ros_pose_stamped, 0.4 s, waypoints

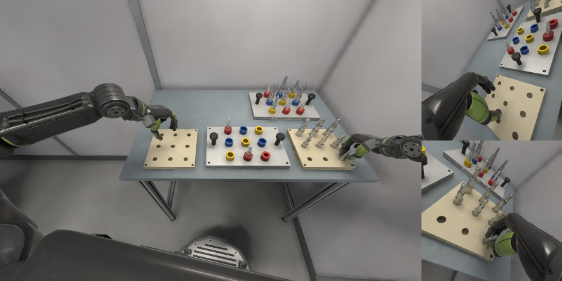R 518 -437 53, 0 0 -100, 100 9 0, 5, tips 15 37 124, 24 57 126, 6 57 125, -10 40 61, -21 40 55. L 448 244 127, 1 -1 -100, -90 43 -1, 46, tips 15 -16 124, 23 -78 126, 7 -77 125, -10 -41 66, -21 -39 59. Base. Camera 97 13 550, 62 12 -77, 18 -98 0
right_pose: {position: {x: 0.5184, y: -0.4367, z: 0.0530}, orientation: {x: -0.673, y: -0.740, z: -0.001, w: 0.001}}
right_gripper: {position: 0.0046}
right_thumb: {thumb_x: 0.0148, thumb_y: 0.0373, thumb_z: 0.1243}
right_index: {index_x: 0.0241, index_y: 0.0573, index_z: 0.1256}
right_middle: {middle_x: 0.0057, middle_y: 0.0566, middle_z: 0.1253}
right_ring: {ring_x: -0.0097, ring_y: 0.0401, ring_z: 0.0610}
right_little: {little_x: -0.0212, little_y: 0.0396, little_z: 0.0551}
left_pose: {position: {x: 0.4478, y: 0.2439, z: 0.1270}, orientation: {x: -0.534, y: 0.845, z: -0.004, w: 0.000}}
left_gripper: {position: 0.0461}
left_thumb: {thumb_x: 0.0150, thumb_y: -0.0164, thumb_z: 0.1243}
left_index: {index_x: 0.0234, index_y: -0.0775, index_z: 0.1255}
left_middle: {middle_x: 0.0069, middle_y: -0.0774, middle_z: 0.1254}
left_ring: {ring_x: -0.0101, ring_y: -0.0405, ring_z: 0.0659}
left_little: {little_x: -0.0210, little_y: -0.0391, little_z: 0.0592}
base: {forward: 0.0000, left: 0.0000, turn_left: 0.000}

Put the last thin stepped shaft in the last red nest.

right_pose: {position: {x: 0.5184, y: -0.4354, z: 0.0886}, orientation: {x: -0.673, y: -0.740, z: -0.002, w: 0.000}}
right_gripper: {position: 0.0000}
right_thumb: {thumb_x: 0.0157, thumb_y: 0.0435, thumb_z: 0.1226}
right_index: {index_x: 0.0232, index_y: 0.0533, index_z: 0.1244}
right_middle: {middle_x: 0.0057, middle_y: 0.0540, middle_z: 0.1240}
right_ring: {ring_x: -0.0097, ring_y: 0.0411, ring_z: 0.0590}
right_little: {little_x: -0.0212, little_y: 0.0406, little_z: 0.0531}
left_pose: {position: {x: 0.4479, y: 0.2438, z: 0.1270}, orientation: {x: -0.534, y: 0.845, z: -0.005, w: 0.000}}
left_gripper: {position: 0.0462}
left_thumb: {thumb_x: 0.0147, thumb_y: -0.0157, thumb_z: 0.1248}
left_index: {index_x: 0.0234, index_y: -0.0782, index_z: 0.1255}
left_middle: {middle_x: 0.0068, middle_y: -0.0781, middle_z: 0.1252}
left_ring: {ring_x: -0.0102, ring_y: -0.0406, ring_z: 0.0661}
left_little: {little_x: -0.0211, little_y: -0.0392, little_z: 0.0589}
base: {forward: 0.0001, left: 0.0000, turn_left: 0.000}
